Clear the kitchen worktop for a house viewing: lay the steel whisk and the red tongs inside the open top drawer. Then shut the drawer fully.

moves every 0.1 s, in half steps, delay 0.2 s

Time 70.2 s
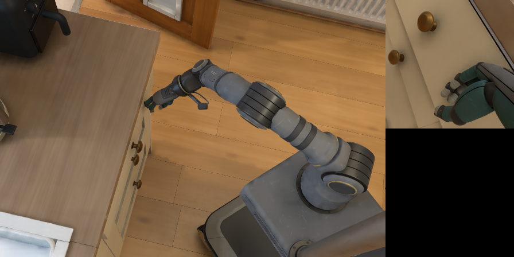C567 R495809399478597506407481469014t513526605i518553606m503553605e554715356

R492498503
R492498505
R492500505
R492500503
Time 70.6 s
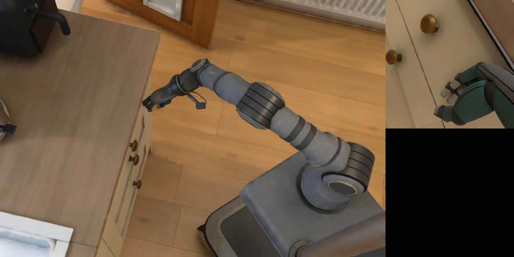C567 R493809399478597506407481469014t513526605i518553606m503552605e554716356

R492500503
R492498503
R492498503
R492498503
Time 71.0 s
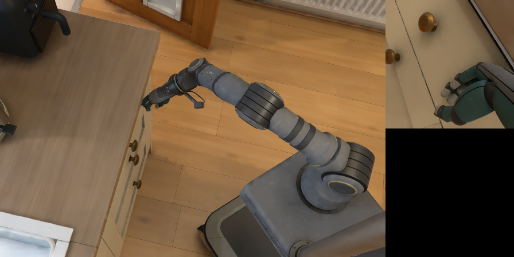C567 R492809399478597505407481469014t513526605i518553606m503552605e554717356

R492498503
R492498503
R490500503m500501500
R488500503
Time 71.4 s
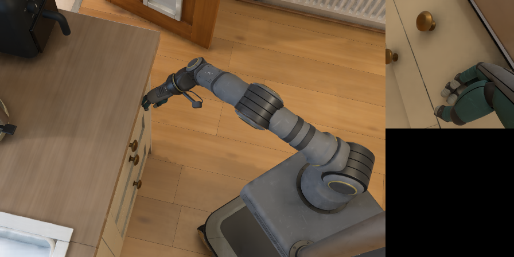C567 R491809400478597506407481469013t513526605i518553606m504551605e553717356

R488500505m500504501
R486502505
R486502505m499507502
R500502500m499508502
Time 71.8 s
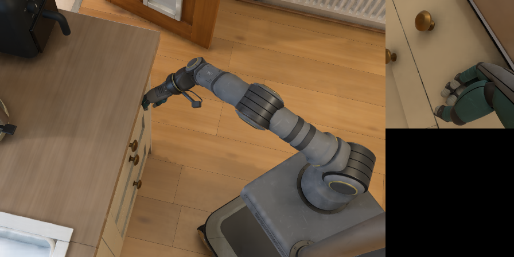C567 R490809400477597506407480468012t513526605i518553606m504548604e553718357

Rm499510502
hold
Rm498509501
hold
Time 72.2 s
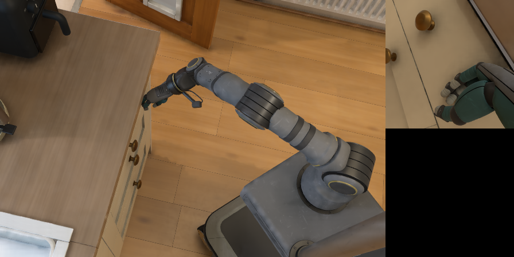C567 R490809400477597506407480468014t513526605i518553606m504551605e554718357

R494498500
R496498500m498507501
R500498500
R508498497
R518496495
R532494493t500495500i500504500m499510500
